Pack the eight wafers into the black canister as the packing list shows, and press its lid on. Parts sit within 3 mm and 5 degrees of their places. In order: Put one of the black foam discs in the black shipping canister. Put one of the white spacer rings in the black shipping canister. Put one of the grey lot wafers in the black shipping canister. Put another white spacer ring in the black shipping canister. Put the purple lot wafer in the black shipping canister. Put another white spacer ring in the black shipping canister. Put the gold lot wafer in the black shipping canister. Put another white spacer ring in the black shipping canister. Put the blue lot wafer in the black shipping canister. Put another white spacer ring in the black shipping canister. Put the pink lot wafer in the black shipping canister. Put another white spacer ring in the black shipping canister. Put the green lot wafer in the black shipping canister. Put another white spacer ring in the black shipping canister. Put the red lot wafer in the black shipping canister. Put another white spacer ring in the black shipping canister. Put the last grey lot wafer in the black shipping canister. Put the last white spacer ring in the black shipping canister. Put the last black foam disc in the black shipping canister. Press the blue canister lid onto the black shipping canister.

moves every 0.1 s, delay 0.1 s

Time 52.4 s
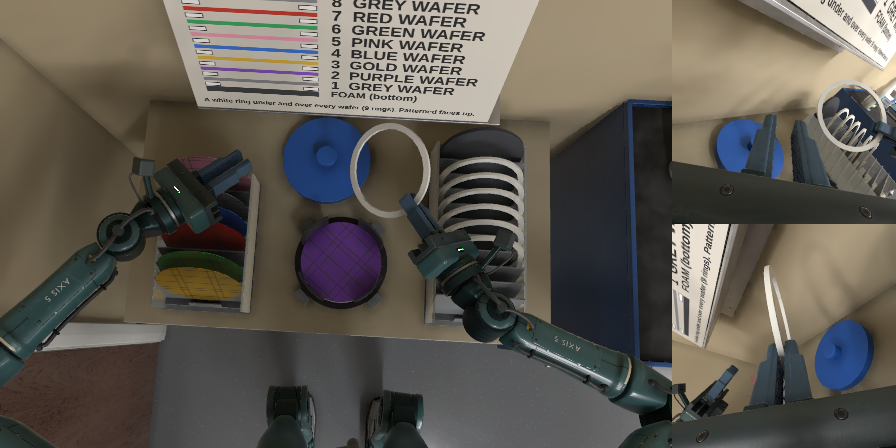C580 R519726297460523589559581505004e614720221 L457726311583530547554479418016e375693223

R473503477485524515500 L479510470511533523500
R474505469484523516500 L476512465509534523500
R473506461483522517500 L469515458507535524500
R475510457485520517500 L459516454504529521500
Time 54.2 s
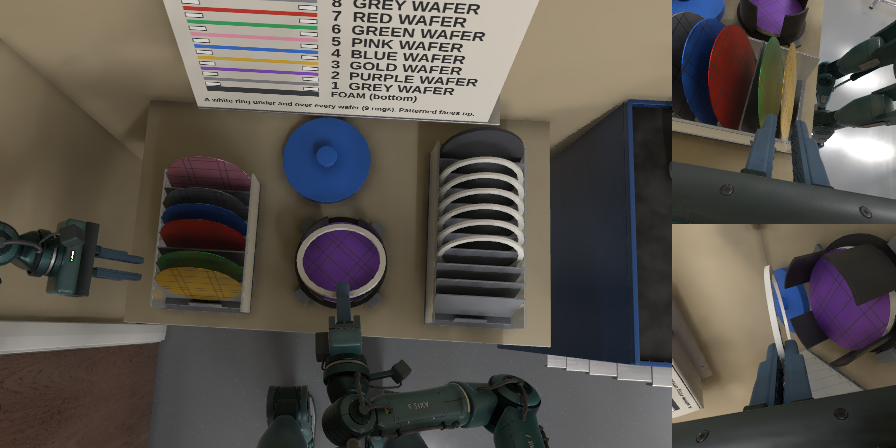C580 R499742266496547588502588453004e569752217 L417741273571570491494494400016e369687205

R501518502505500500500e513499496 L506506502492500500500
R501519502505500500500 L508508502490500500500
R500520502504500500500 L508509502490500501500
R500519502504499500500 L508509501491500501500
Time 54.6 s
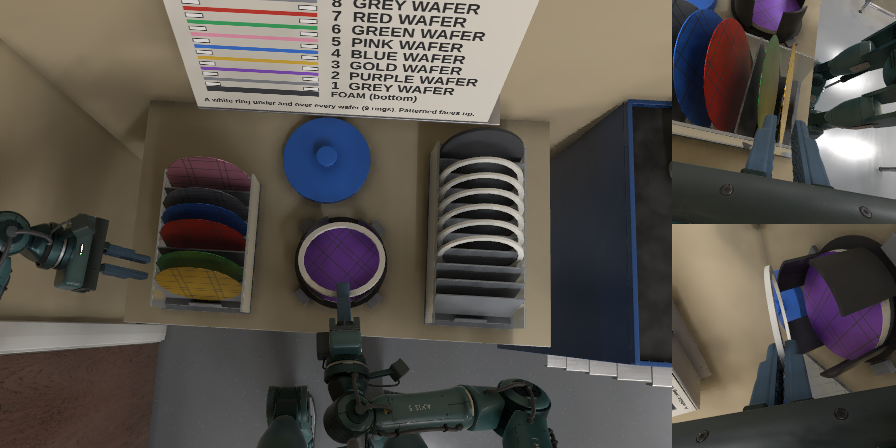C580 R499750267496540592502592460004e574752215 L420744273570569482494481402016e371688212

R501518502505499500500 L509509499493500500500
R501517501506500501500 L509509498495500500500
R500515500506500501500 L508508497497500500500
R500514499506500500500 L508508497498500500500
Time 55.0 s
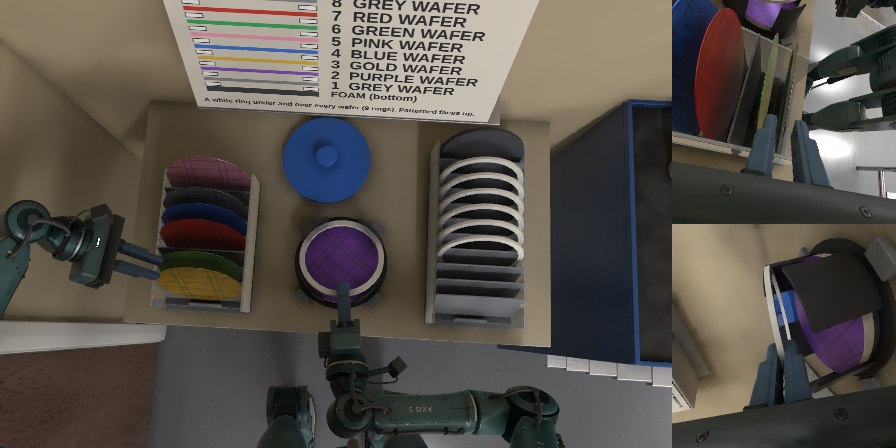C580 R499758267495532594501595468004e577753212 L424748273570568476494472404016e372690216

R500513499506500500500 L508507497498500500500
R500513499507500500500 L507507498498500501500
R500512499507500500500 L504504499
R500512499507500500500 L502501499
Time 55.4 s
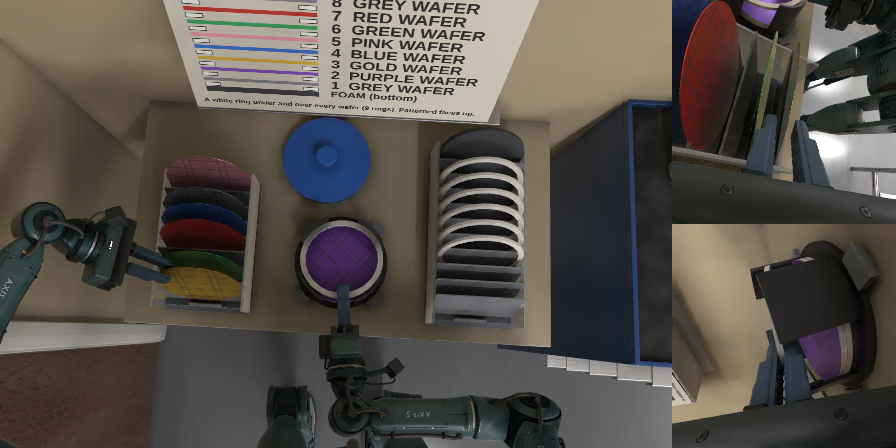C580 R499764267496523597501597477004e578753210 L427751272569567474494469405016e373691217

R500511499506500500500e500500500
R500508499504500501500
R500504500502500501500
R500502500501500500500
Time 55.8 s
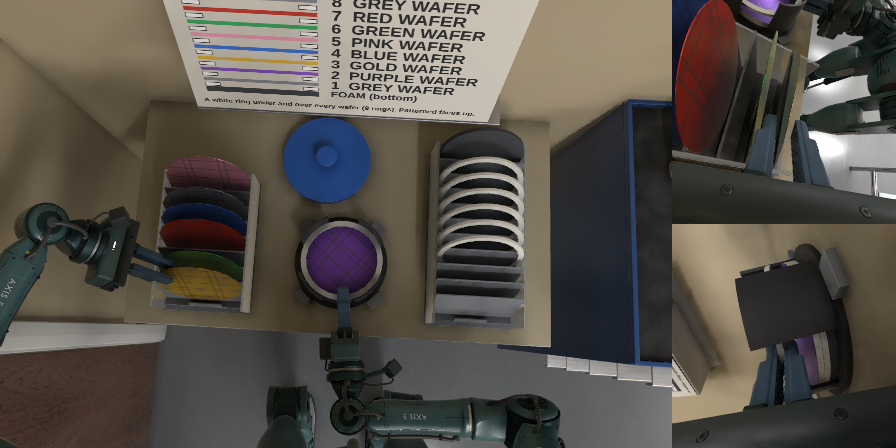C580 R499768267496515599500599485004e577754209 L427751272569567474494469405016e373691217

hold
R500500500
R500500500500500500514 L500500500500500500484
R500500500500500500512
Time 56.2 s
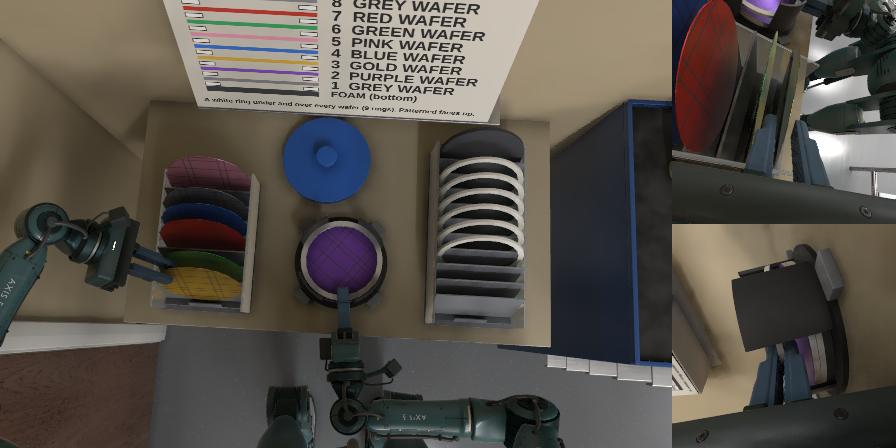C580 R499768266496514599501599486004e577754209 L427751272569567474494469405014e373691217

hold
hold
R500500500499500500500 L500499501
R500500497493500500500 L499491501502499498500
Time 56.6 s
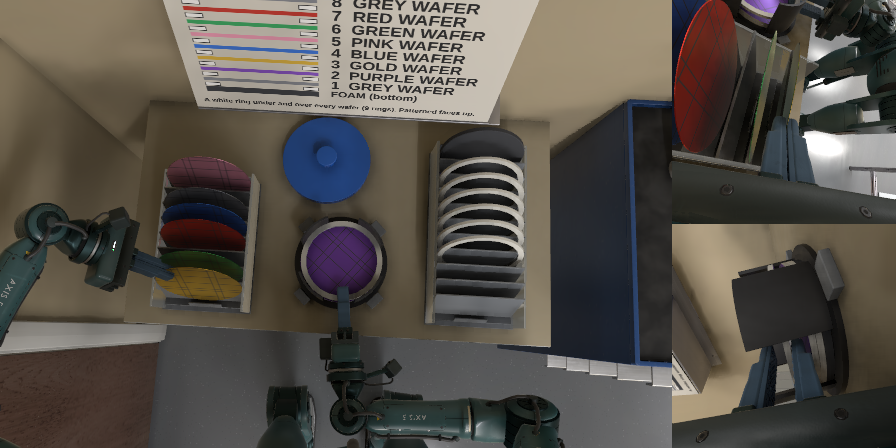C580 R499768266495514599501599486016e577754209 L427750272569567473494469405000e373691217

R501500492487500499500 L498480502503498495500
R501499487483500499500 L498470503503498494500
R501498485482500499500 L499464505503498493500
R500493488483499499500 L503455509503497490500
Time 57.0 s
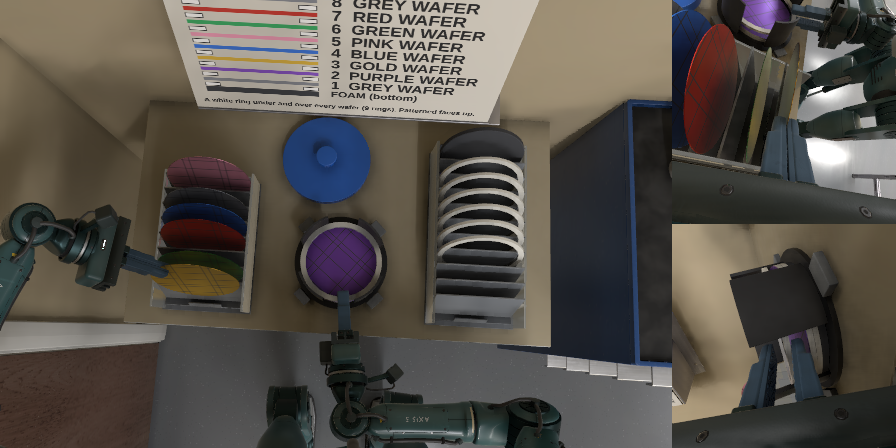C580 R499768262496537593502593463016e578754207 L426738273575562478494474404000e371689213

R500485493484497499500 L511448512503497488500
R500475500486494499500e500494515 L529451513502496486500e501494505
R502467507489491499500 L547461515500494484500e503496510
R509461520496485495500 L553481527496487485500
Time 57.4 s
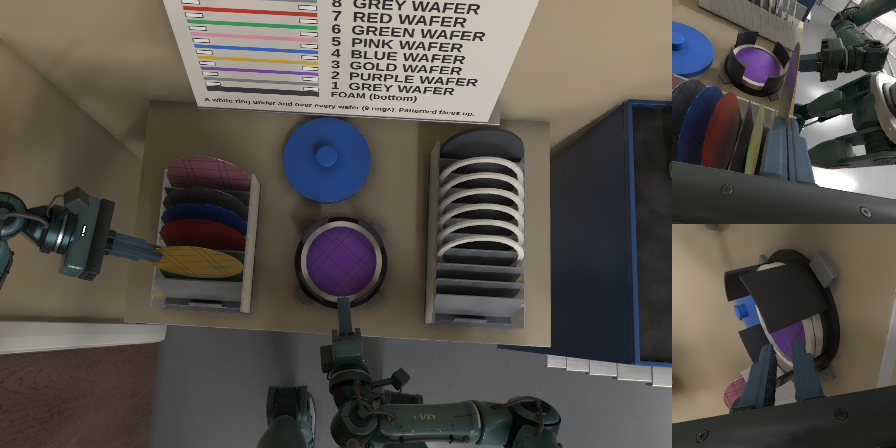C580 R499759260490555583507584446016e578752213 L436720278586548485496478403000e372686215

R517458532504480490500 L551499540493478486500
R525461542512478485500 L546511546490470487500
R532466547518478482500 L539516545489465487500
R537470546523477481500 L533517539488462487500
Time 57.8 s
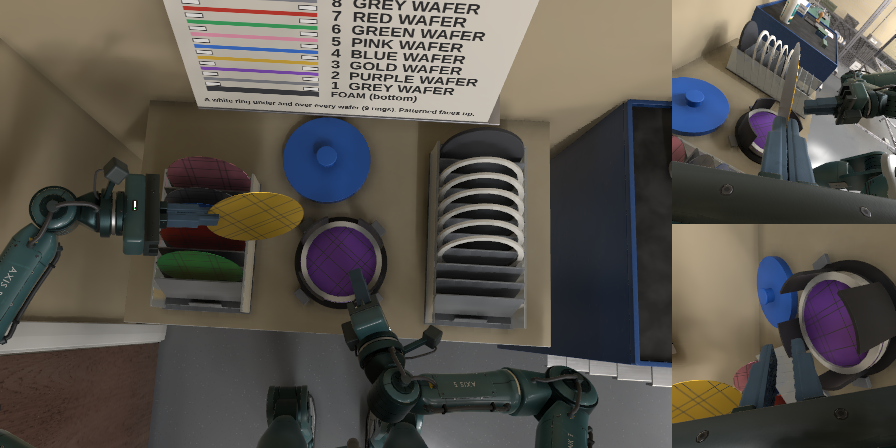C580 R508743276475550583537584460016e597736224 L457720295595530513524465409000e375691221

R541472542526476480500 L529516534487461488500
R543475533526476480500 L528513528487461489500
R544478523525475479500 L528512522486462489500
R546484513524475478500 L529511512485464488500e518528520
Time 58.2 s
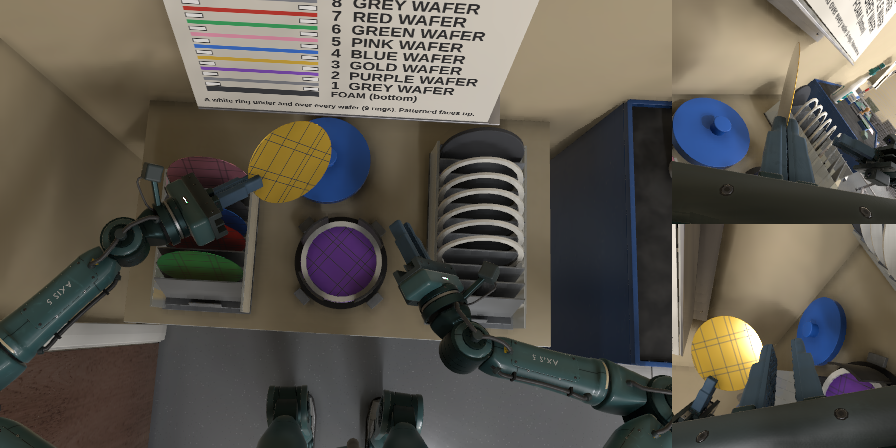C580 R526731293456528585567574510016e623713214 L470725309578521560559443443000e378698226

R546489506522475478500 L528510503485465488500
R546496498519474478500 L528510493484467488500
R547501492517473478500 L528509484484469486500
R550506487516472476500 L530510469483469484500
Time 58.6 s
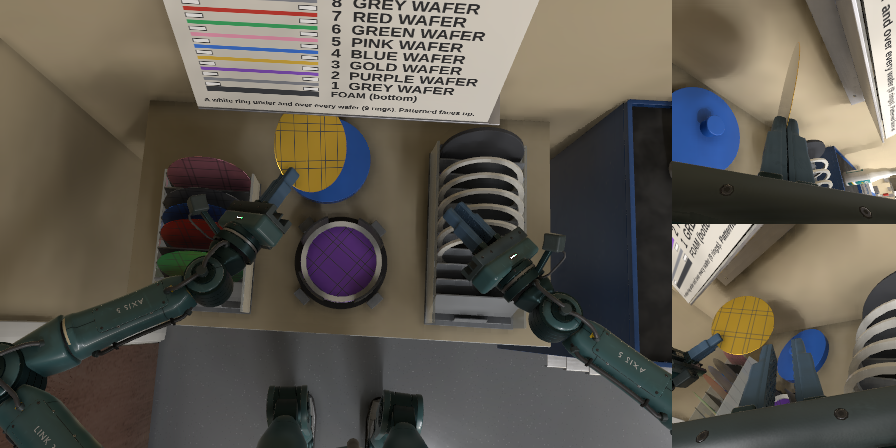C580 R547727294433521571573538557016e633696198 L483729309544527586564423492000e392713237

R551511483513471475500 L529510456482470482500
R549516480509470475500 L525510446483474481500
R548520478506468474500 L521513439485478481500
R541522481501468477500 L513517441489483482500
